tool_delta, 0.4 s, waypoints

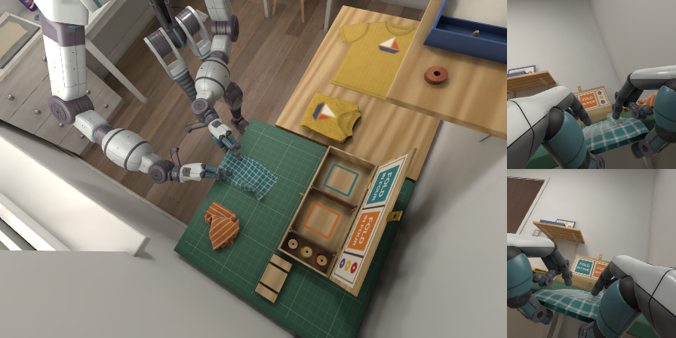R -268 869 304, 81 58 4, 56 -76 -32, 38, tips 21 18 153, 22 97 155, 8 54 93. L -228 867 371, 39 59 -71, -56 76 32, 40, tips 21 -17 153, 21 -100 155, 8 -54 93. Base. Camera 1666, -16 93 33, 99 17 0

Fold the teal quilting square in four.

R505499492500500501490t500506500i500492500m500500501 L504501491500500500493t500497500i500508500m501499500 B500500500
